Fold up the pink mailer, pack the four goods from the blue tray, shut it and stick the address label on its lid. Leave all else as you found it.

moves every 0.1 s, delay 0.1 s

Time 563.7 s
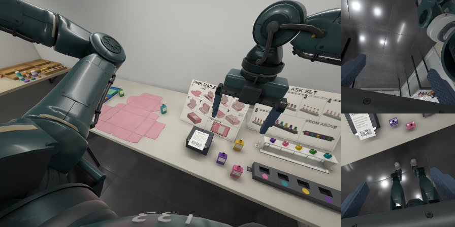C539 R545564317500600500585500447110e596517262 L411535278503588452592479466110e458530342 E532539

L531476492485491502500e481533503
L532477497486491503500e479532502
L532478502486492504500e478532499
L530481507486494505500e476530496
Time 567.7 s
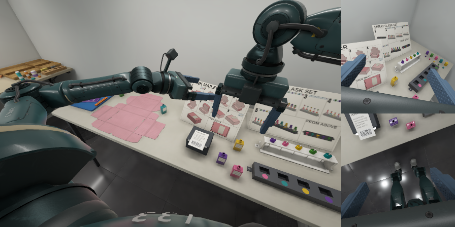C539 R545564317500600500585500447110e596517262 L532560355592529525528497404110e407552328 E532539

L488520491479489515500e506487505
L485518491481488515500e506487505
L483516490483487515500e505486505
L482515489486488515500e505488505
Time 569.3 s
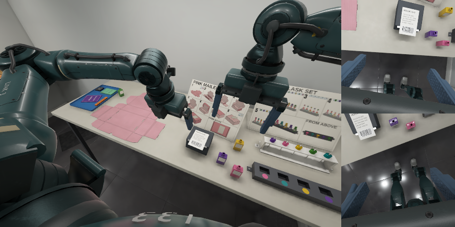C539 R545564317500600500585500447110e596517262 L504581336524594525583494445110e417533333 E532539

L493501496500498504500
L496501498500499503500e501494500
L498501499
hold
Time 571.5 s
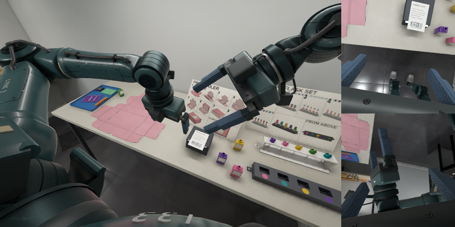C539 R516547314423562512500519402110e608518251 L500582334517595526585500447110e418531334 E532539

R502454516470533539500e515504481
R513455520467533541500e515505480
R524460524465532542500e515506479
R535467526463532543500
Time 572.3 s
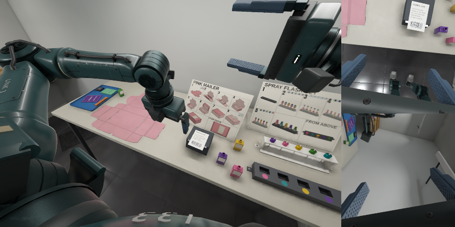C539 R533516330426499568471410467110e620522233 L500582334517595526585500447110e418531333 E532539

R564527508463531544500
R562537499465532543500e508506478
R559546490466533542500e507505478
R553552480468533538500e506506479
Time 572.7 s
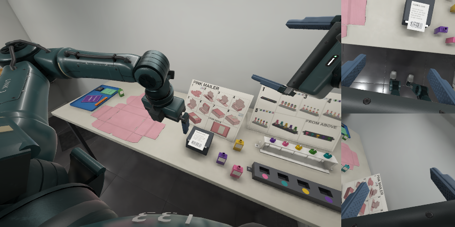C539 R563527335471510595545414523110e624525223 L500582334517595526585500447110e418531333 E532539

R546555471470533535500e505505479
R539555463471532532500e504504480
R532553456472531528500e503504481
R525549452474530524500
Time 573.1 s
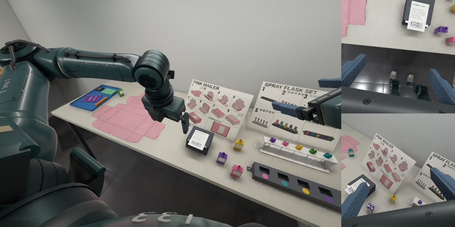C539 R583550323502546589592464517110e626528213 L500582334517595526585500447110e418531333 E532539

R519543450476528520500
R513537450478526517500
R509532451479524514500
R506526455481520510500
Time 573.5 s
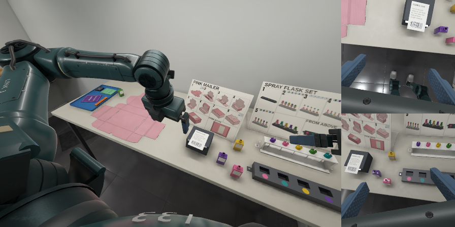C539 R591567303514574566599494486110e627530205 L500581334517595526585500447110e418531333 E532539

R504520460483517508500
R502515465486515506500
R501511471489512504500
R501508478492509503500
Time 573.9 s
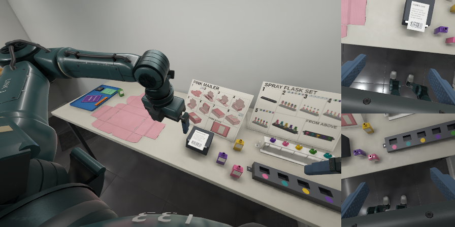C539 R594578284516591539591502458110e627531201 L500581334517595526585500447110e418531333 E532539

R500505485494506502500
R500503492
hold
R500500500499500500500
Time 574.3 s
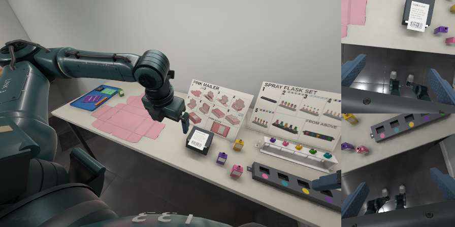C539 R594581275517595527585500447110e627532199 L500581334517595526585500447110e418531333 E532539

hold
hold
E496501
E476508
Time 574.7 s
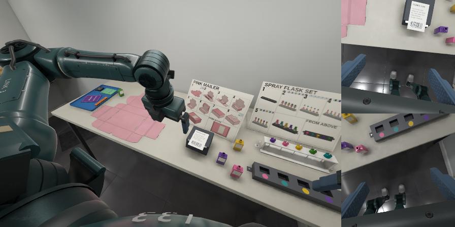C539 R594581275516595526585500447110e627532199 L500581334516595526585500447110e418531333 E532539

E446519
E415529
E399535
E404533
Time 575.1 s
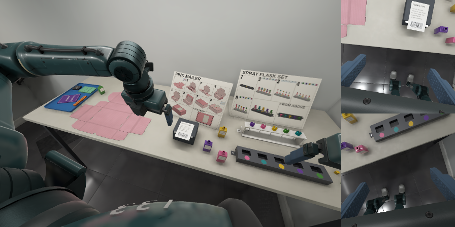C542 R584580292511595529593500463110e631531224 L482580332511595528593500463110e400530317 E521543

E428525
hold
hold
hold
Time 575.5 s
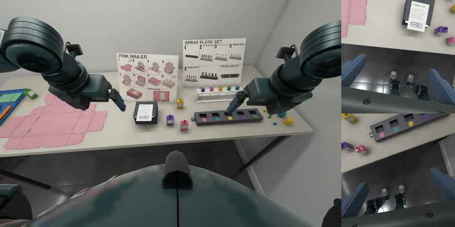C549 R560578317501595531600500496110e627529268 L450578322502595531600500496110e378528281 E502549

hold
hold
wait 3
B500502500
B501505501
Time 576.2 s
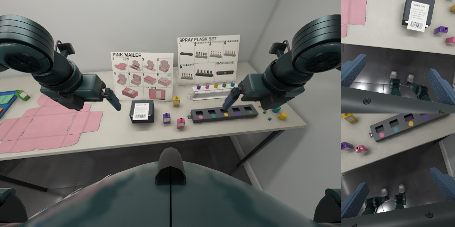C550 R557578319500595531600500499110e625528272 L447578320501595531600500499110e376527277 E500550

L499500500 B502507501
B502509501
B502511501
B502514501
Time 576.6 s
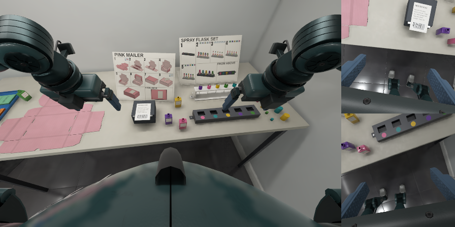C550 R557578319500595531600500499110e625528272 L447578320501595531600500499110e376527277 E500550

B503516502
B503518502
B504520502
B504522503
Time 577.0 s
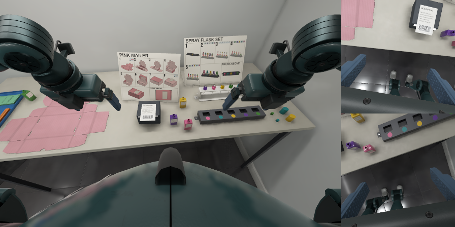C550 R557578319500595531600500499110e624528273 L447578320500595531600500499110e375527277 E500550

B505524503
B505525503
B505527503
B505529503
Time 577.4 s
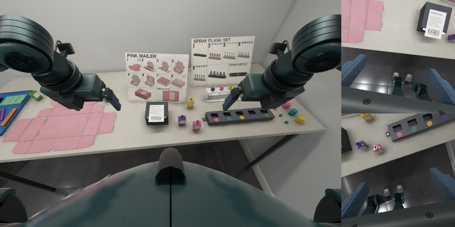C550 R557578319500595531600500499110e624528273 L447578320500595531600500499110e375527277 E500550

B506531503
B506532504
B506533504
B506535504
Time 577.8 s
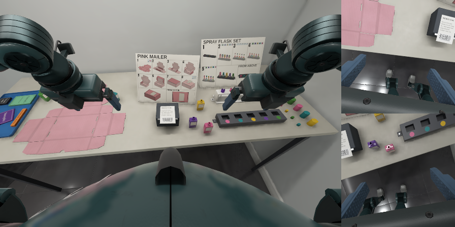C550 R557578319500595531600500499110e625528272 L447578320501595531600500499110e376527277 E500550

B507536504
B507537504
B507538504
B507539505
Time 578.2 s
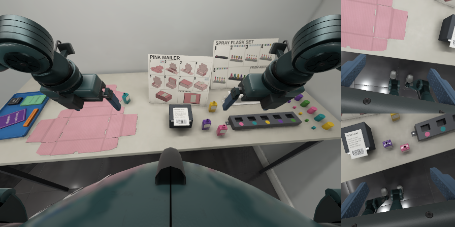C550 R557578319500595531600500499110e625528272 L447578320501595531600500499110e376527277 E500550

B507539505
B508539505
B508540504
B508540504
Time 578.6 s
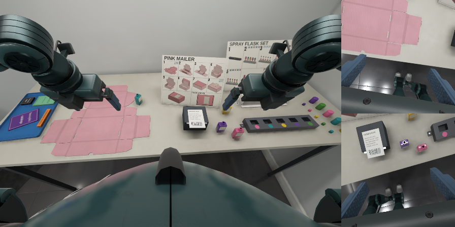C550 R557578319500595531600500499110e625528272 L447578320501595531600500499110e376527277 E500550

B507540505
B507540505
B507541505
B508540504
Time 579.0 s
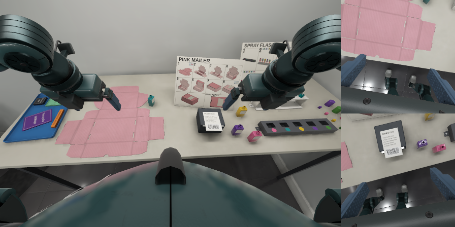C550 R557578319500595531600500499110e623528273 L447578320501595531600500499110e374527277 E500550

B508540504
B507539504
B507538505
B507537505
